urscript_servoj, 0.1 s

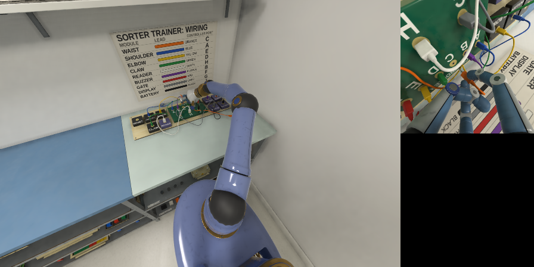R joints 46 61 46 67 9 37 -72, 753 -114 81, 61 46 -65, 52 39 76, 18, tips 0 28 99, 11 1 143, -11 1 144. Torso joints 454. Base. Camera 9 117 654, 57 -28 -77, -44 -90 0
servoj([0.8041, 1.0560, 0.7972, 1.1745, 0.1628, 0.6500, -1.2485])
rq_move(223)
set_thumb([0.000, 0.028, 0.099])
set_index([0.011, 0.001, 0.143])
set_middle([-0.011, 0.001, 0.144])
set_torso([0.454])
set_base([0.000, 0.000, 0.0000])

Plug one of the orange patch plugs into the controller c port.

servoj([0.8043, 1.0628, 0.7964, 1.1763, 0.1616, 0.6434, -1.2526])
rq_move(249)
set_index([-0.002, 0.000, 0.136])
set_middle([0.002, 0.000, 0.137])
set_base([0.000, 0.000, -0.0001])
